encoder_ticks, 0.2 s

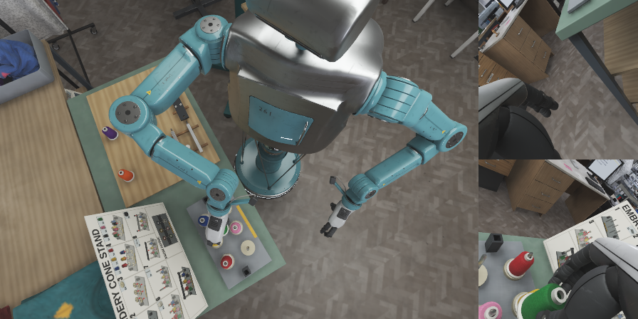R joints 94 21 -101 104 48 -76 89, 504 -32 176, 0 0 -100, 100 6 0, 29, tips 15 23 125, 21 68 126, 4 66 125. L joints -31 52 -8 128 7 -48 48, 294 324 -14, 0 0 -100, -100 0 0, 96, tips 15 12 123, 21 -106 124, 4 -106 125. Torso joints 358. Base. Camera 477 44 928, -27 -15 -95, -41 91 -3
3115,2284,898,3233,2598,1185,3059,29,15,23,125,21,68,126,4,66,125,1690,2642,1956,3500,2124,1502,2594,96,15,12,123,21,-106,124,4,-106,125,358,0,0,2048

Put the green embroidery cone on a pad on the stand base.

3116,2168,907,3115,2620,1187,3052,14,16,38,121,21,58,124,4,62,124,1690,2641,1955,3499,2123,1505,2593,96,15,12,123,21,-106,124,4,-106,125,359,0,0,2048
